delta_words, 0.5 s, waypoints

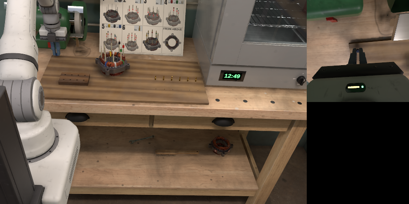R -396 726 1217, 0 100 0, 100 0 3, 7. Base. Camera 767, 5 63 78, 100 -7 0

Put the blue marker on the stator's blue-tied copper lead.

R right 138 up 97 near 65 close 7
